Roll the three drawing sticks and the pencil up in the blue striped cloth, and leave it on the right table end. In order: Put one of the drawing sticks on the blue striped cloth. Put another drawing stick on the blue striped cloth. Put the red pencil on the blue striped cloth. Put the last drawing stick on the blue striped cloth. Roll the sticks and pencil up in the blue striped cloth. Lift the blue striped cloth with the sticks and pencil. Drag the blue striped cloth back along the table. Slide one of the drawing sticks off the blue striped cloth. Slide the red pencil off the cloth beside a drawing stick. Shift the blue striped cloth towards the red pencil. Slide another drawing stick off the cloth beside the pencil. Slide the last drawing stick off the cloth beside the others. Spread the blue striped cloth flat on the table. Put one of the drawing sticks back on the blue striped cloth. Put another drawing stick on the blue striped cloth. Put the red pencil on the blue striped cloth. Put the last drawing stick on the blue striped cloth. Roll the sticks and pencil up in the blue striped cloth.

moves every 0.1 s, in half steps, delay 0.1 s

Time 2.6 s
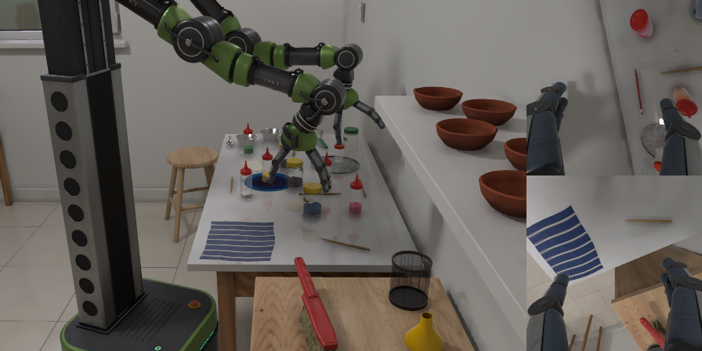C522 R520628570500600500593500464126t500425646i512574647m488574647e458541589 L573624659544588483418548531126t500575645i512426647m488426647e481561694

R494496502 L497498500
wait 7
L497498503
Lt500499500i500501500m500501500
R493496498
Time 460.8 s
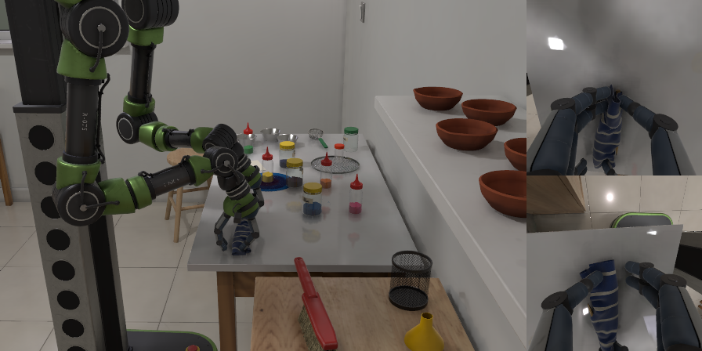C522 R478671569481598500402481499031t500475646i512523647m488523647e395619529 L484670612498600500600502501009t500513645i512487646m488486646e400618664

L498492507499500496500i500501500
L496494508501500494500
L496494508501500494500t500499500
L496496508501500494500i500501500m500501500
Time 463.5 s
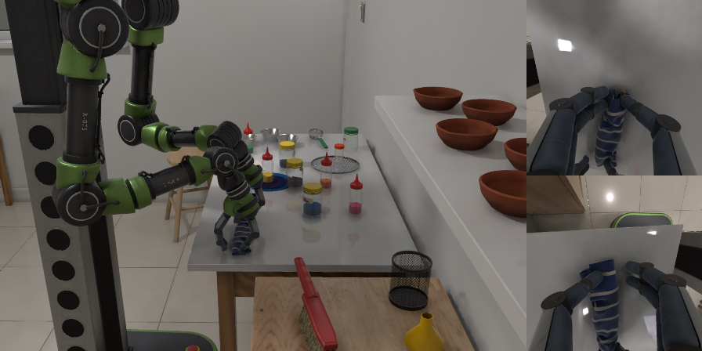C522 R478671569481598499402481499031t500475645i512523647m488523647e395619529 L484669612491600500600509500016t500517645i512484647m488484647e402619661

L499500498t500491497i500507498m500507497
Lm500506498
hold
Li500503500
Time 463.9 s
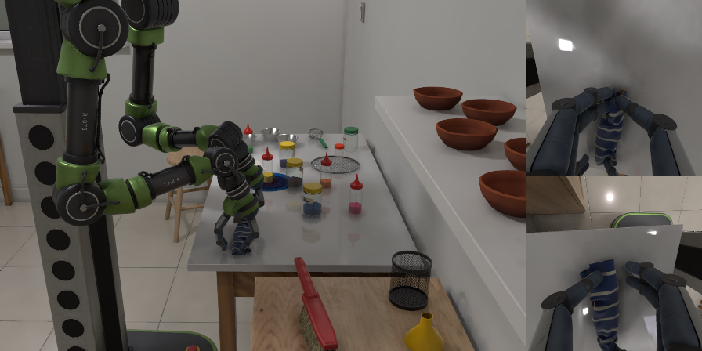C522 R478671569481598499402481499031t500475646i512523647m488523647e395619529 L484669611490600500600510500002t500509643i512489645m488490644e402619661

Lt500498500m500502500
Lm500502500
Lt500498500i500502500m500503500
Lt500498499
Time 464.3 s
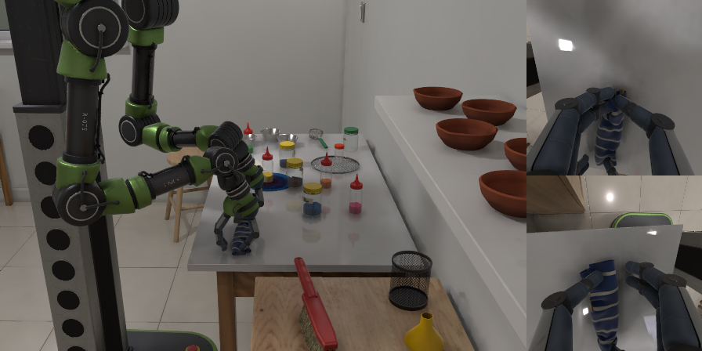C522 R478671569481598500402481499031t500476646i512523647m488523647e395619529 L484669611490600500600510500000t500507643i512492645m488492645e402619661

Lt500497499i500502499m500503499
Lm500503499
hold
Li500501500
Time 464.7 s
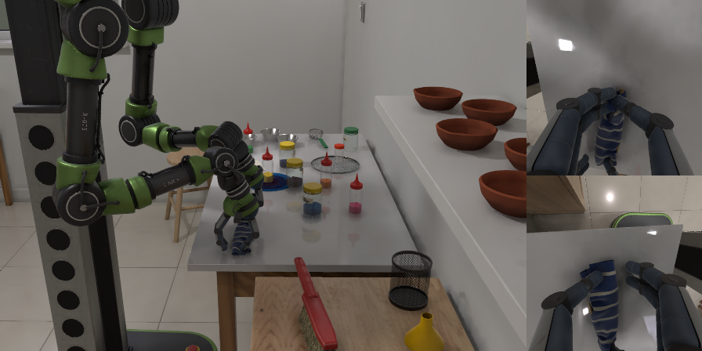C522 R478671569481598500402481499031t500476646i512523647m488523647e395619529 L484669611490600500600510500000t500506643i512494644m488493645e402619661

hold
hold
hold
hold
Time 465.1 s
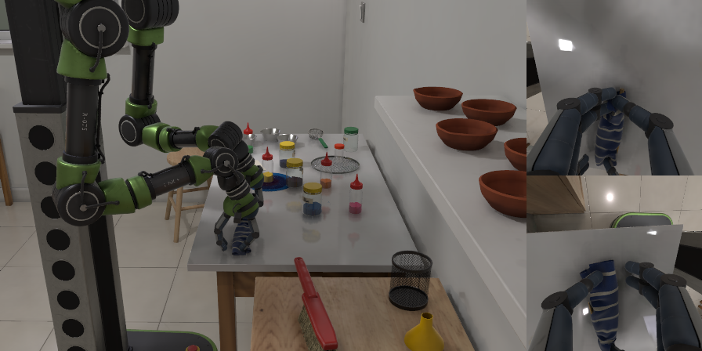C522 R478671569481598500402481499031t500476646i512523647m488523647e395619529 L484669611490600500600510500000t500506643i512494644m488493645e402619661

hold
hold
hold
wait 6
Rt500497500
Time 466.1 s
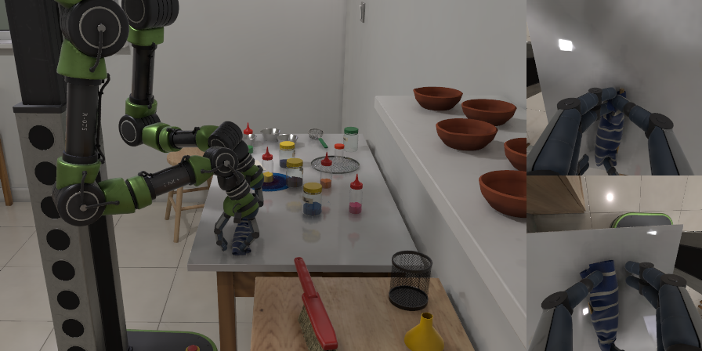C522 R478672569481598499402481499031t500475645i512523647m488523647e395619529 L484669611490600500600510500000t500506643i512494644m488493645e402619661

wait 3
Rt500498501
hold
L498498501
hold
L498496504
L498494507
L498494510
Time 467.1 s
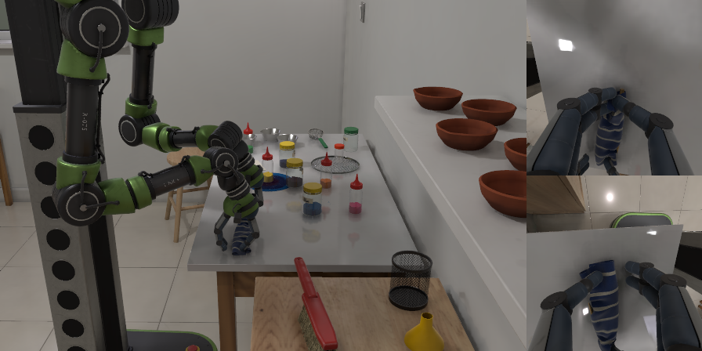C522 R478672569481598500402481499031t500475645i512523647m488523647e395619529 L484669611490600500600510500000t500506643i512494644m488493645e402619661

L496494511
Rt500498501 L497494513i500501500
L497494513
L499494511
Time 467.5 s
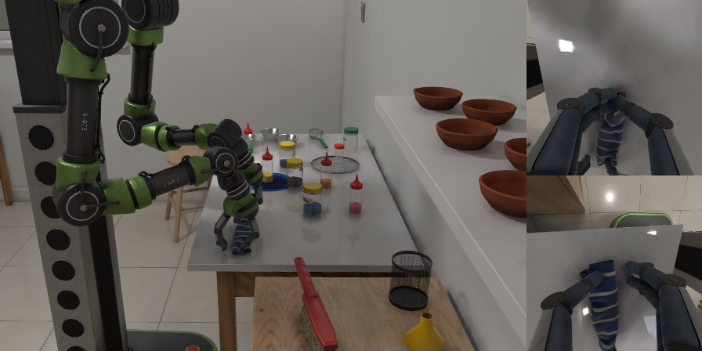C522 R478672569481598500402481499031t500475645i512523647m488523647e395619529 L483668613490600500600510500000t500506643i512494644m488493645e401618661

L499496511t500497499m500504499
L499498514
L499500514
L497500513
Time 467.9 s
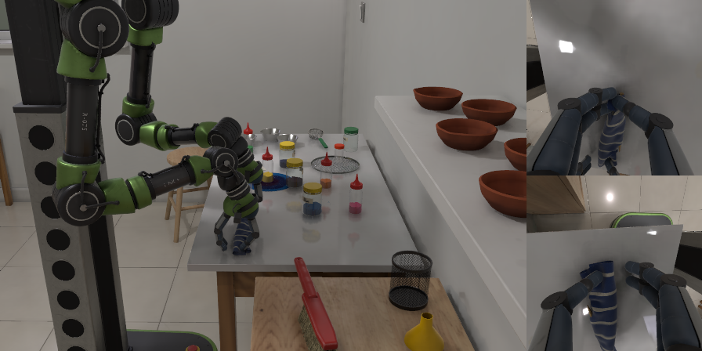C522 R478672569481598500402481499031t500475645i512523647m488523647e395619529 L483667615490600500600510500000t500506643i512495644m488493645e399618662

L498500510i500501500
L498498510
L499498508
L499498508
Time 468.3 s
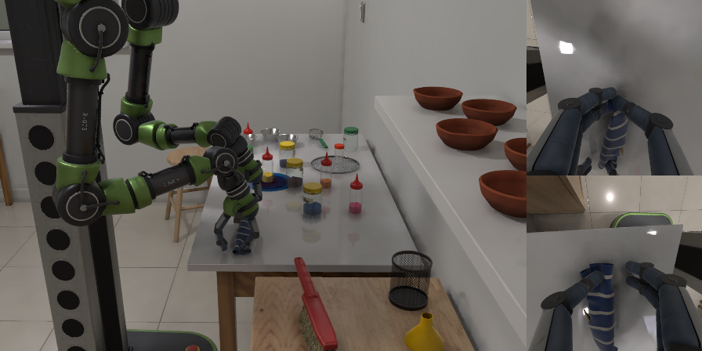C522 R478671569481598500402481499031t500475645i512523647m488523647e395619529 L483668617490600500600510500000t500506643i512495645m488493645e398618662

R500500500500500500500 L500500500
hold
hold
hold
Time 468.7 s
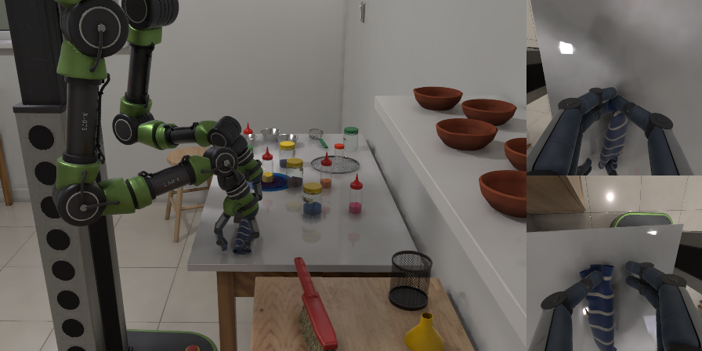C522 R478671569481598500402481499032t500475646i512523647m488523647e395619529 L483668618490600500600510500000t500506643i512495645m488493645e397618662

hold
hold
hold
hold
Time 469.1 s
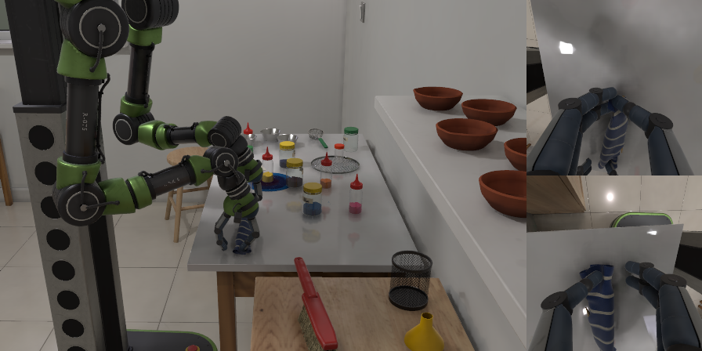C522 R478671569481598500402481499032t500475646i512523647m488523647e395619529 L483668618490600500600510500000t500506643i512495645m488493645e398618662

hold
hold
Rt500499501 L497498500500500497500
hold
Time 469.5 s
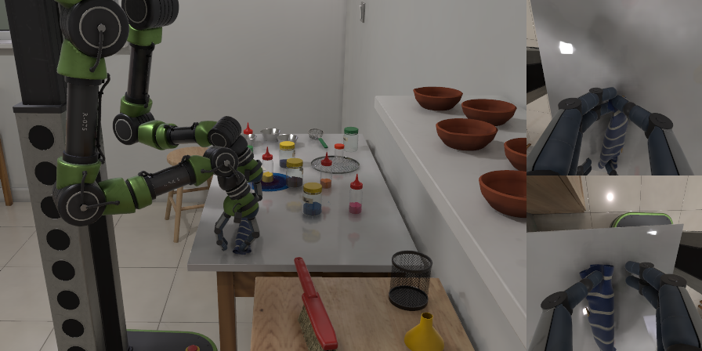C522 R478671569481598500402481499032t500475646i512523647m488523647e395619529 L483668618490600500600510500000t500506643i512495645m488493645e398618662

Rt500499500 L497498500499500496500
L498498501501500494500
L498498501499500493500
L497498500499500493500
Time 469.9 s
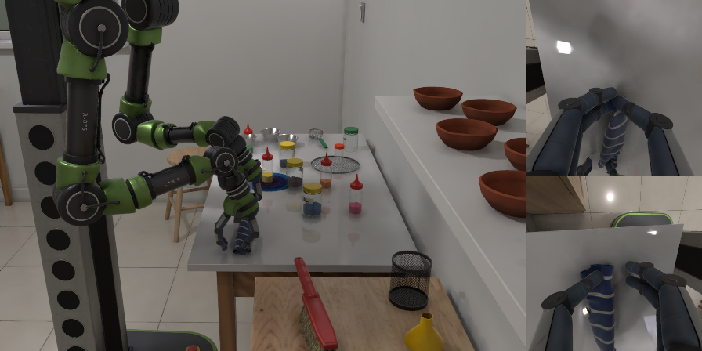C522 R478671569481598500402481499031t500475646i512523647m488523647e395619529 L483667618493600500600507500000t500506643i512495645m488493645e397617663

L497500500500500490500
L497498500500500490500
L497498500501500489500
L497498500500500487500
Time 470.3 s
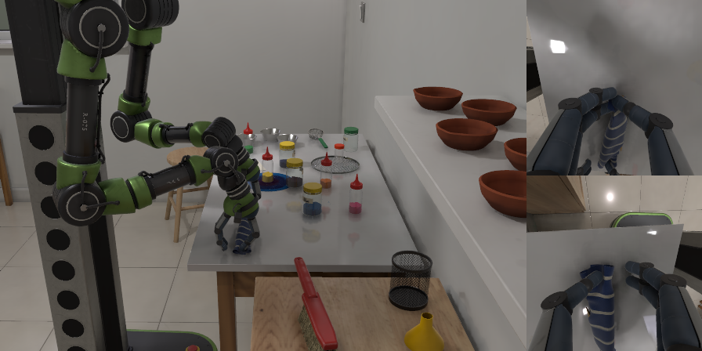C522 R478671569481598500402481499031t500475646i512523647m488523647e395619529 L483667617498600500600502500000t500506643i512495645m488493645e395616665

L497498500500500487500
L497498500500500487500
L497498500500500487500
L496498498499500486500
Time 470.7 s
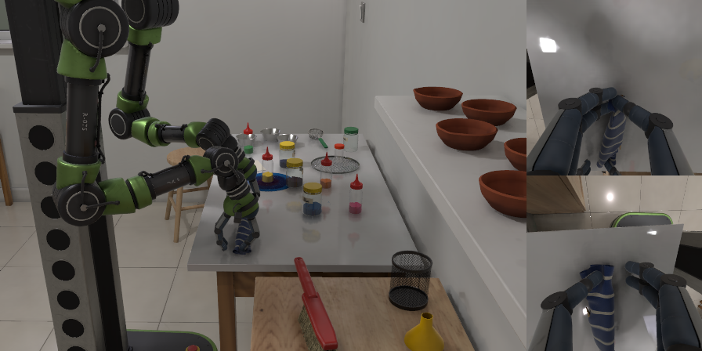C522 R478671569481598500402481499032t500475646i512523647m488523647e395619529 L483667617505600500600495500000t500506643i512495645m488493645e393615668

L497498500499500486500
L497498500500500484500
L497498500501500486500
L497498500501500486500
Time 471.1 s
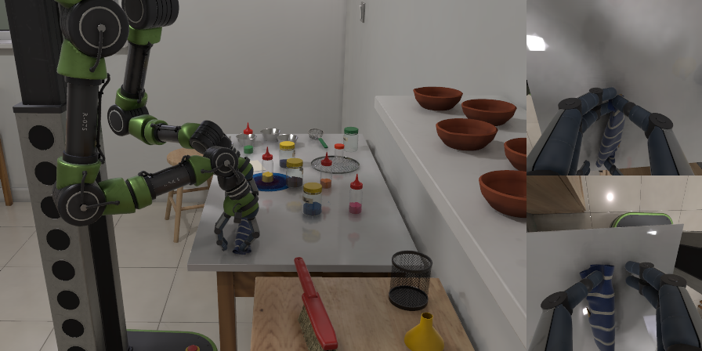C522 R478671569481598500402481499032t500475646i512523647m488523647e395619529 L483667617514599500599486501000t500506643i512495645m488493645e391613672

L496500501499500486500
L494500499499500486500
L494500499499500486500
L494500499501500486500
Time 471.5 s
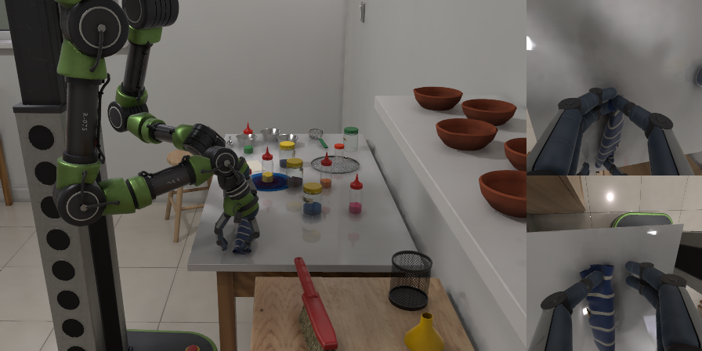C522 R478671569481598500402481499032t500475646i512523647m488523647e395619529 L482666617522597499597478501000t500506643i512495645m488493645e390612676

Rt500499500 L494500502501498486500
Rt500499500 L496500501500498487500
Rt500500501 L494500499500500487500
Rt500500501 L494502499500500487500
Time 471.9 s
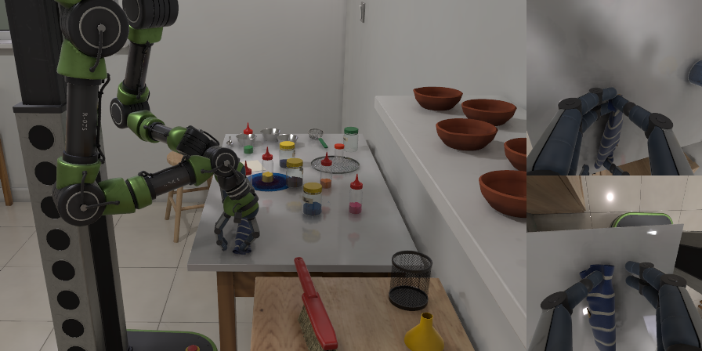C522 R478671569481598500402481499032t500475645i512523647m488523647e395619529 L482666617530595500595470501000t500506643i512495645m488493645e391610681

L494502499500500484500
L496502501500500484500
Rt500499500 L494502499501500486500
Rt500499499 L494502499500500487500
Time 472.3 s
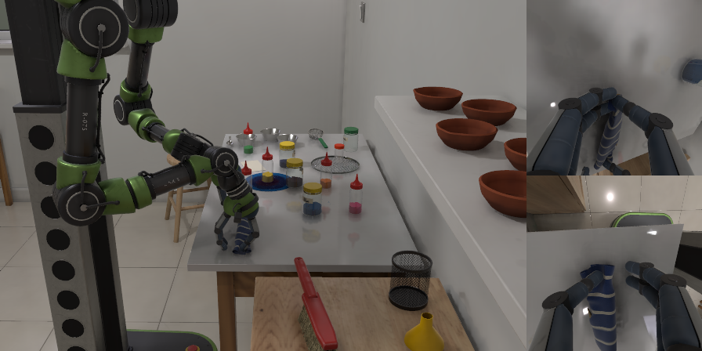C522 R478671569481598500402481499031t500476646i512523647m488523647e395619529 L481667617538592500592462501000t500506643i512495645m488493645e392609685

L494502499500500487500
L494502502500500487500
L494502502500500487500
L494502499500500487500
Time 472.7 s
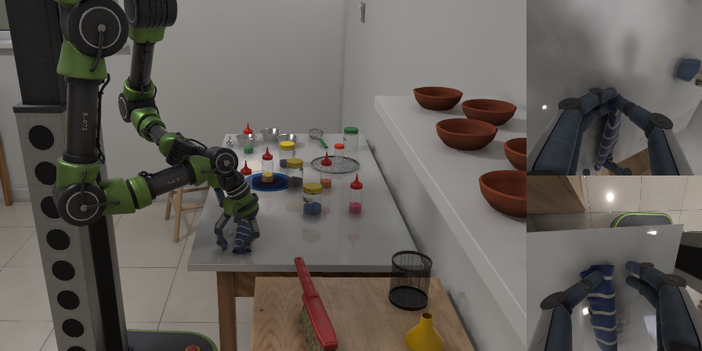C522 R478671569481598500402481499031t500475645i512523647m488523647e395619529 L480667617546589500589454501000t500506643i512495645m488493645e395608689

L494504499501500489500
L494506499500500490500
Rt500500501 L494506499501500492500
L493506498499500493500
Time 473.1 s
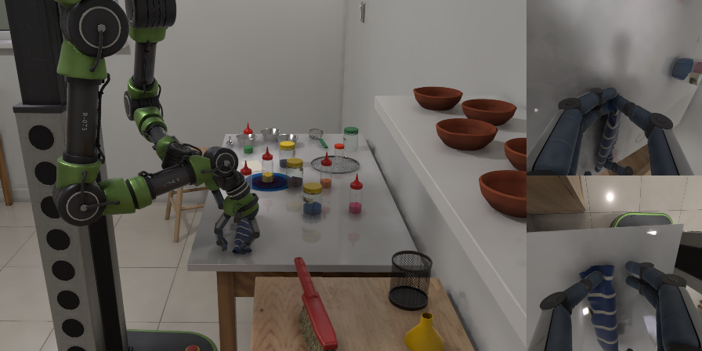C522 R478672569481598500402481499032t500475645i512523647m488523647e395619529 L480668618552586500586448501000t500506643i512495645m488493645e398608692

L493506498501500494500
L494506499501500494500
hold
L497502500500500497500
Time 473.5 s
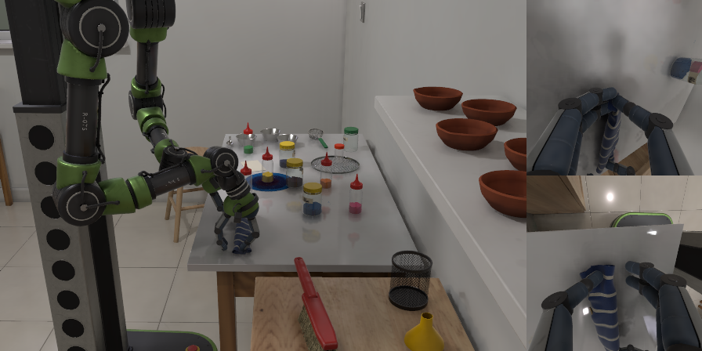C522 R478671569481598500402481499031t500476646i512523647m488523647e395619529 L479669617555583500583445501000t500506643i512495645m488493645e401608693

hold
hold
hold
hold
Rt500499500 L499502498
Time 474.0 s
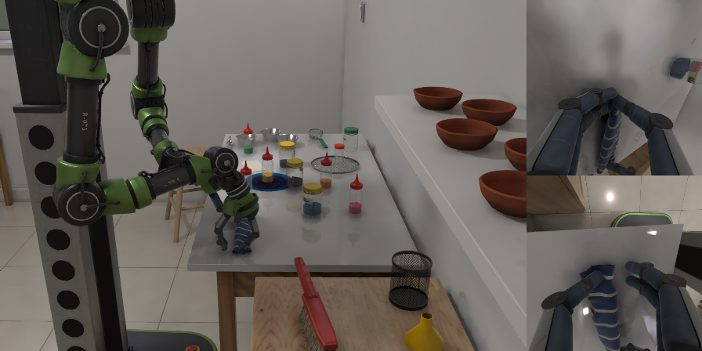C522 R478671569481598500402481499031t500476646i512523647m488523647e395619529 L479669617556583500583444501000t500506643i512495645m488493645e402608693

L499506498
L499508498
L499508498
L499506498
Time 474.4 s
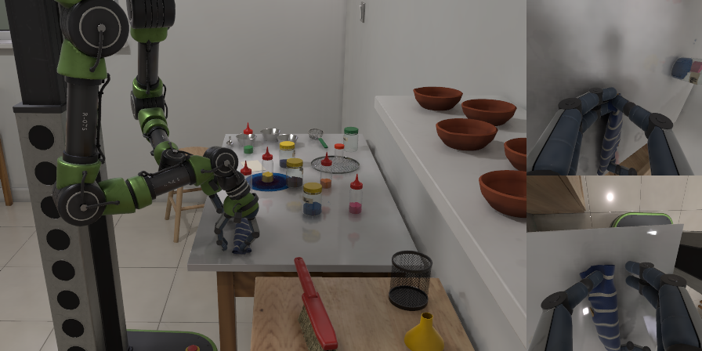C522 R478671569481598500402481499031t500475645i512523647m488523647e395619529 L479670617556583500583444501000t500506643i512495645m488493645e402608693

L497506500
L497506500
L497506500
hold
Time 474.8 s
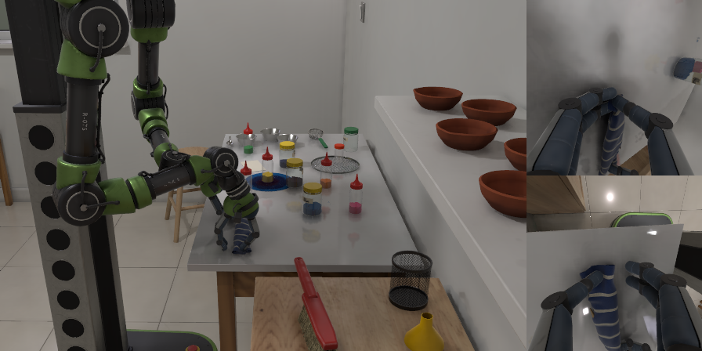C522 R478671569481598500402481499031t500475645i512523647m488523647e395619529 L478672617556583500583444501000t500506643i512495645m488493645e403608693

L497502500
hold
L499500498
hold
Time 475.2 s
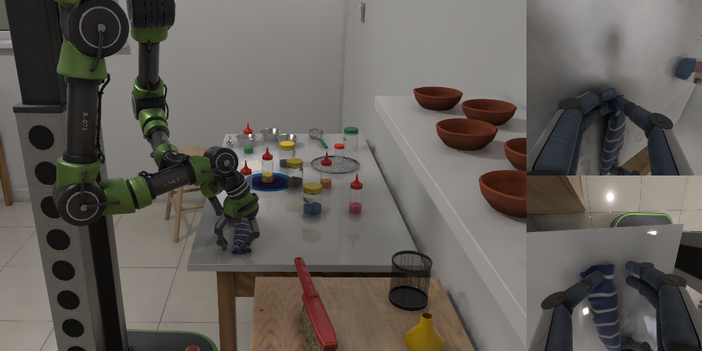C522 R478671569481598500402481499031t500475645i512523647m488523647e395619529 L478672617556583500583444501000t500506643i512495645m488493645e403608693

hold
hold
hold
hold
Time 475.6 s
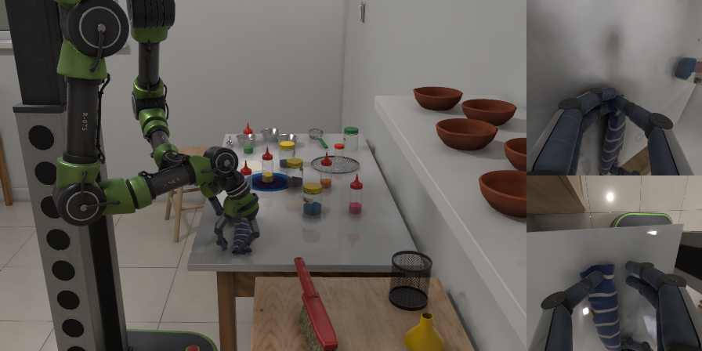C522 R478671569481598500402481499031t500475645i512523647m488523647e395619529 L478672617556583500583444501000t500506643i512495645m488493645e403608693

hold
hold
hold
hold
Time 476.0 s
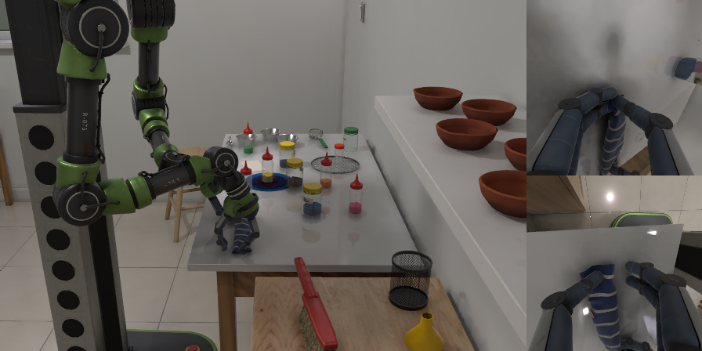C522 R478671569481598500402481499031t500475645i512523647m488523647e395619529 L478672617556583500583444501000t500506643i512495645m488493645e403608693

hold
hold
L497498500
L497496500t500499500i500499500m500501499
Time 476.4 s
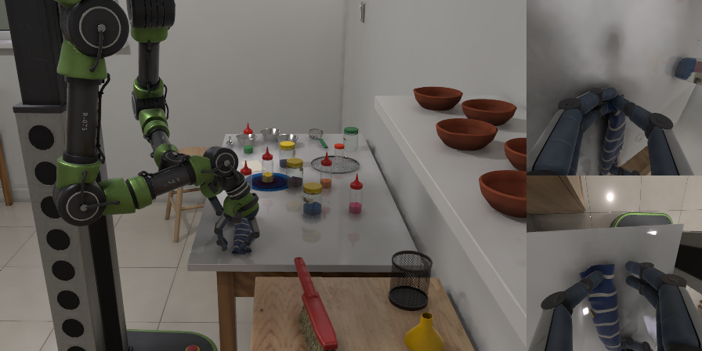C522 R478671569481598500402481499031t500475645i512523647m488523647e395619529 L478672617556583500583444501000t500506643i512495645m488493645e403608693

L494492499t500506502i500493502m500496501
L491490502t500509502i500492502m500493501
L490488503t500516502i500486501m500486501
L489488506t500506501i500495501m500494501
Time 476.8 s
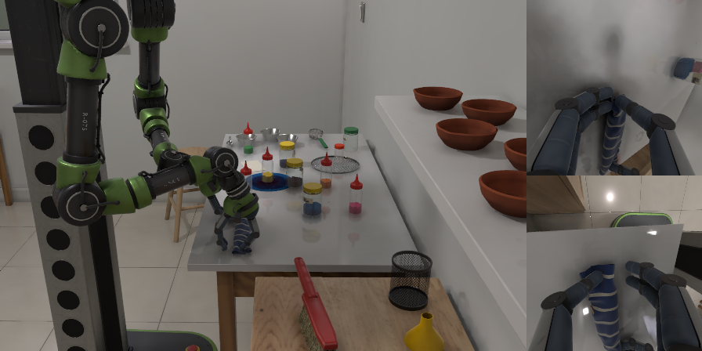C522 R478671569481598500402481499031t500475645i512523647m488523647e395619529 L477671617556583500583444501006t500512645i512489646m488489646e404608694

L492490506t500509500i500491500m500491500
L494494505t500504500i500495500m500496500
L495494504t500505500i500494500m500495500
Rt500499500 L495492504t500504500i500496500m500496500
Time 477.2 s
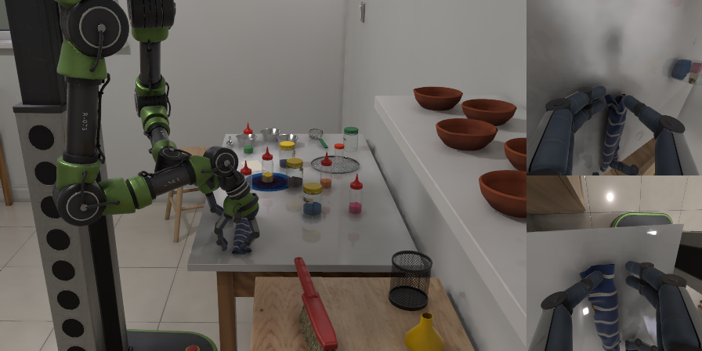C522 R478671569481598500402481499031t500475645i512523647m488523647e395619529 L476669618556583500583444501025t500522645i512480646m488480646e405607696

L495488507
L495488507i500497500m500497500
L494486508t500501500i500498500
L494486508500500503500t500502500i500498500m500498500
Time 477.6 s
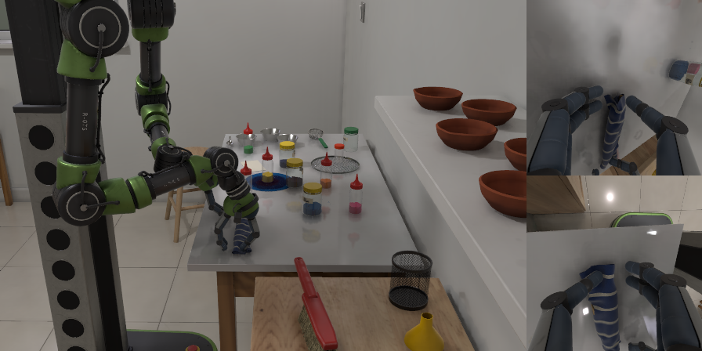C522 R478671569481598500402481499031t500475645i512523647m488523647e395619529 L475667620556583500583444501032t500525645i512476646m488476646e405606698

L498486510501500507500
L502486509500500513500t500502500i500498500m500498500
L505486509500500518500
L506484508499500521500t500502500i500498500m500498500
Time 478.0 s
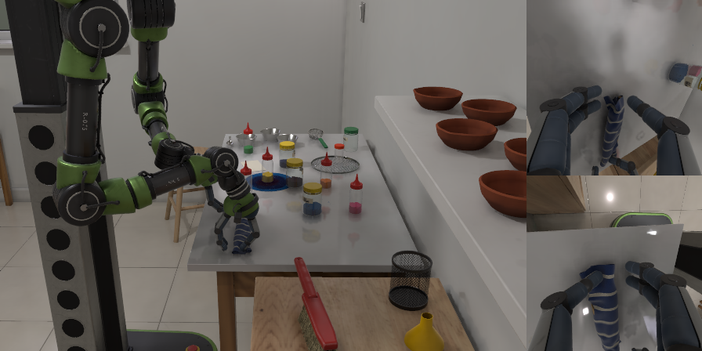C522 R478671569481598500402481499031t500475645i512523647m488523647e395619529 L475665621552586500586448501036t500527645i512474647m488474647e402604699

L509484508501500523500
L509484508499500521500t500502500i500498500m500498500
Rt500499501 L508484506499500521500
L508484506499500521500t500502500i500498500m500498500
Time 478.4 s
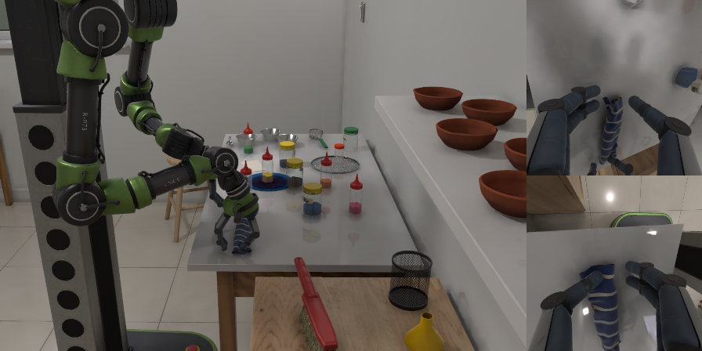C522 R478671569481598500402481499032t500475645i512523647m488523647e395619529 L476663623540592500592460501040t500529645i512472647m488472647e391604693

L509484505499500521500t500501500
L509484505501500520500t500501500i500498500
L510484502501500520500t500501500i500499500m500499500
L510486502501500523500
